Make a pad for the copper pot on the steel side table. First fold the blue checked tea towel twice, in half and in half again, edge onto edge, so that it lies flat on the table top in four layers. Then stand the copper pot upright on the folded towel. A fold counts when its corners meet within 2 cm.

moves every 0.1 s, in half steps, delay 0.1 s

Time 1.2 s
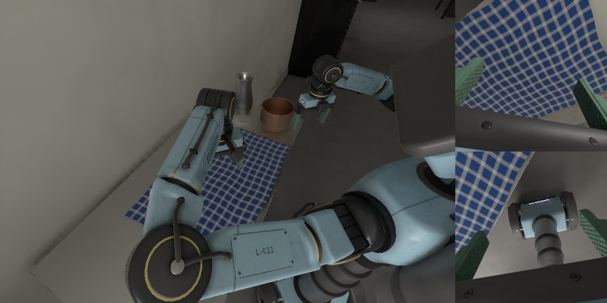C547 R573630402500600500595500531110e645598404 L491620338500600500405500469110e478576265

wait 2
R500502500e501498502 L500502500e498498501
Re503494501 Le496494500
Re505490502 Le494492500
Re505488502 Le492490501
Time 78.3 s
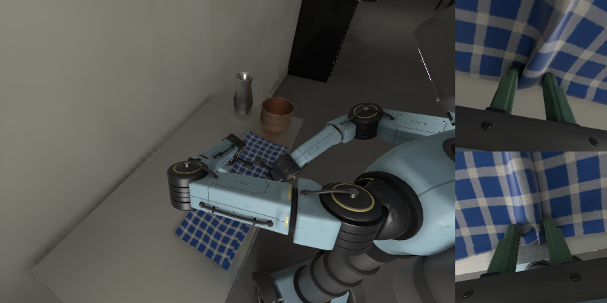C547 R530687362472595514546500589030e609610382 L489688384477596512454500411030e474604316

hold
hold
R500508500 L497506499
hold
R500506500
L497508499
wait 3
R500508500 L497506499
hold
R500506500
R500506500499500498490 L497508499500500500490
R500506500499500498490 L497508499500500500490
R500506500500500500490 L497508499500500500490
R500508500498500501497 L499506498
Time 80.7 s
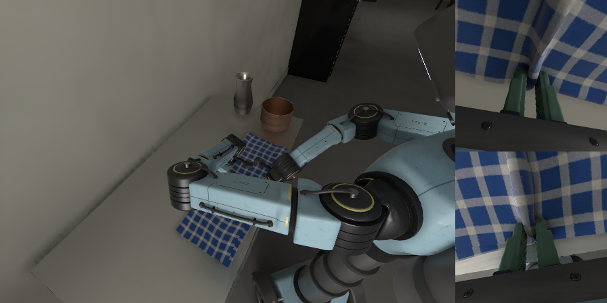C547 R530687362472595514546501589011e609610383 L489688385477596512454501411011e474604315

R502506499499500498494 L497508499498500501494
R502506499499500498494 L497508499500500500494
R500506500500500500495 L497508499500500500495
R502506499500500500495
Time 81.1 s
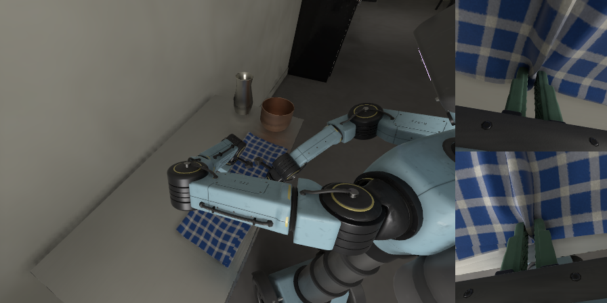C547 R530687362472595514546500589010e609610383 L489688385477596512454500411010e474604316

R502506499499500498495
hold
hold
R500504500 L497504499
R500500500 L497500497
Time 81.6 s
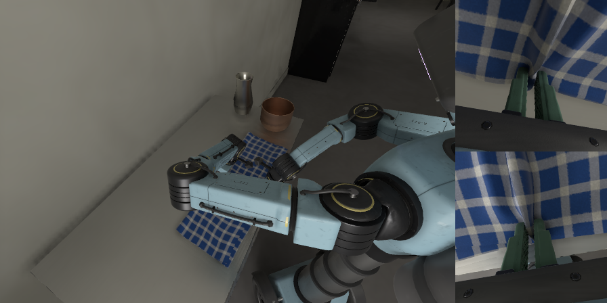C547 R530687362472595514546500589009e609610383 L489688385477596512454500411010e474604316

R500494500500498500500 L497494497
R499488498 L497486497
R499480498 L499478498498500501500
R497474499498500501500 L500472500
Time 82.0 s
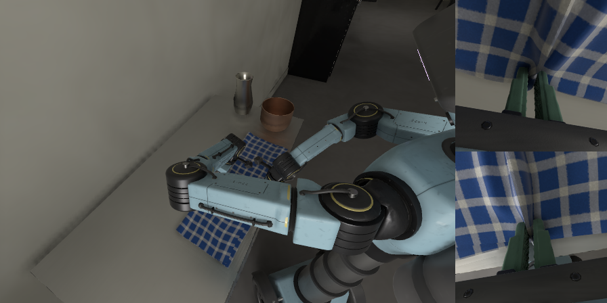C547 R530685362472595514545501589008e609608383 L489686384477596512454500411010e474603314

R497468497 L498468501497500499500
R498466494498498501500 L495466498496498500500
R498464494496498501500 L492462496
R499462496496498501500 L494460496496500501500
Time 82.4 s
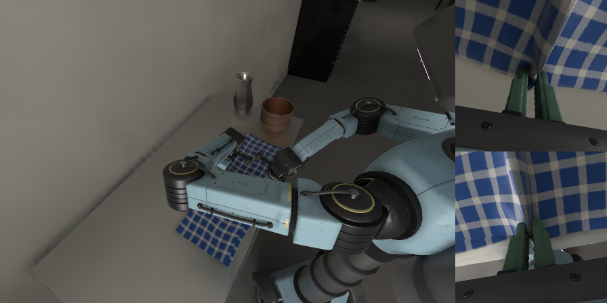C547 R529678361471595512545502589008e610604385 L488678384477597509455498411010e473600313

R495460491494498502500 L493460494494500502500
R493458488492498503500 L493460492492498503500
R493456488491498503500 L492460490493498505500e498478501
R495456487489498506500 L494458489491498505500
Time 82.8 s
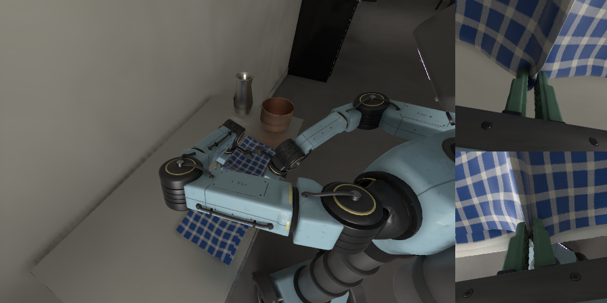C547 R528669359469595507543507590007e611600387 L487669382475597505456494411010e472596313

R495456487488498507500 L494458489491498505500
R493458488488498507500 L496458489491500505500
R493456486487498505500 L493456488489500506500
R493454486488498507500 L493456486489498506500
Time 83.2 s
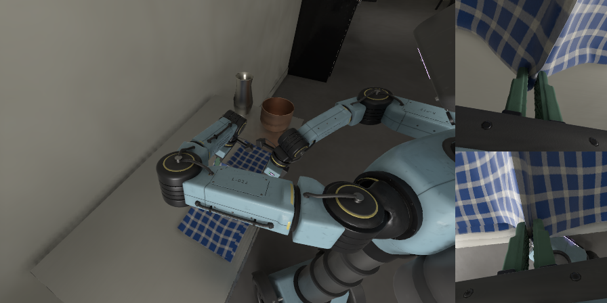C547 R526660356465594498541517589007e613598389 L486660379471596499456486411010e472592313

R493454488488498507500 L493458486489498506500
R493456488488498507500 L493456486489498506500
R493458488488498507500 L493456486491498505500
R493458488488498507500 L492458484491498505500
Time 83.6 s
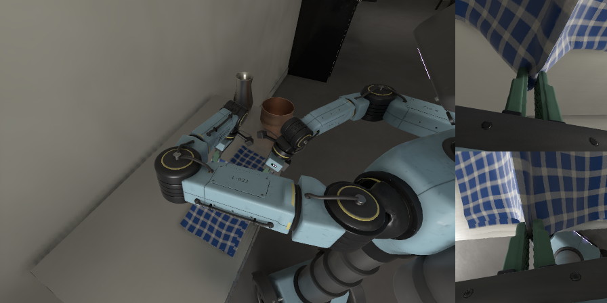C547 R525650354460591489539528588007e615596390 L484650376467594492458478412010e472589313

R493458488489498506500 L492460484489498506500
R493458486489498506500 L491458486489498506500e501478502
R490460484489498506500e500500500 L493456486491498503500
R488460485488498507500 L494456485491498503500
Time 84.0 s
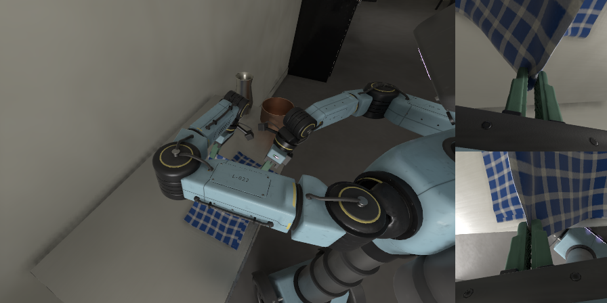C547 R523640351456588481536537586004e616595391 L482641373464592485460470413010e472585313

R489460483487498505490 L493456481489498506500e503474503
R490456484489498506500 L492452484489500506500e503462503
R493456486489498506500 L492454484489500506500e505462502
R493458488489498506500 L493456486489498506500e507464502
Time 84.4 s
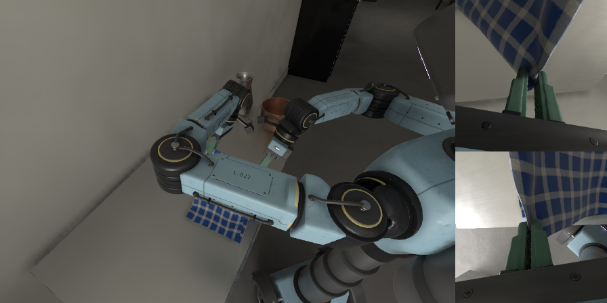C547 R521631347453584473533546583003e615594391 L481631369461589478462462416010e473578313

R493462488489498506500 L492458484491498505500e506466498
R493458488489498506500 L492456484492498503500e504464494
R494460485491498505500 L492458484492498503500e504464494
R494464485493498505500 L493462486e506468493
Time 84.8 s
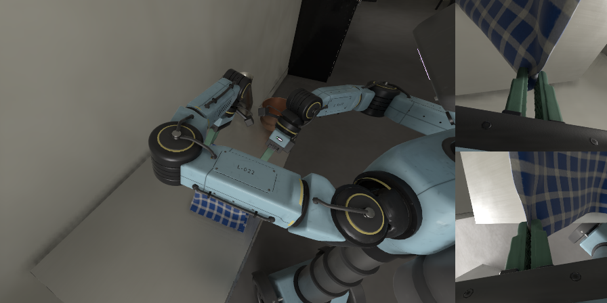C547 R520622345450580466530553579003e615593391 L479622366458586472465456418010e474571312

R493462486493500505500 L492462490495500504500
R493464488492500503500 L492464490495500504500e506472493
R493466488494498502500 L492466490496500501500e507466491
R495470487495498504500 L493470488496498501500e507468489
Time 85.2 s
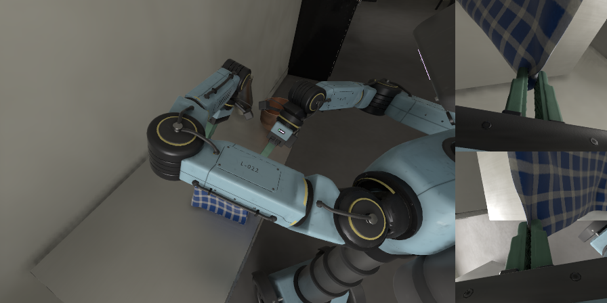C547 R518614342448576462528558577003e614591390 L477614363456584469466452419010e475564310

R495472487 L494474489
R494476489496500501500 L495478493e505478492
R495480491496500501500 L495482493498500501500
R495484493 L498484494
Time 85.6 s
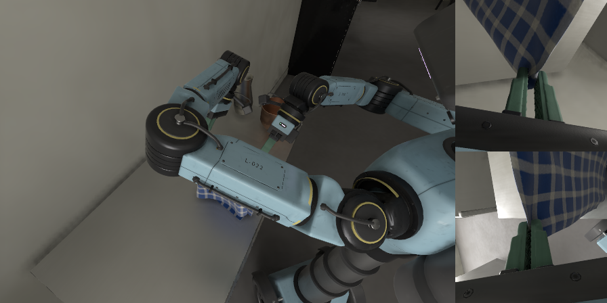C547 R517609339447575459527560575003e612589389 L476608361456584467467451420010e476560309

R496488495 L499490496e504490494
R497492497 L499494496
hold
L500498500
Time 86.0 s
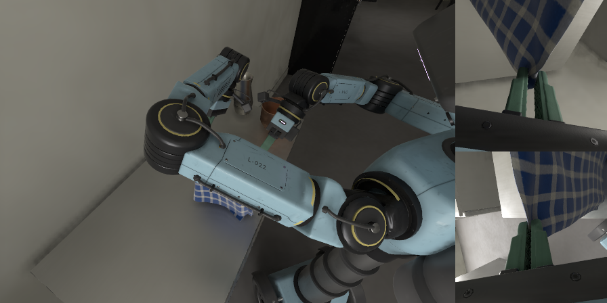C547 R516606338447574459527561575003e611588388 L476606360456583467467450420010e477559308

hold
hold
hold
hold
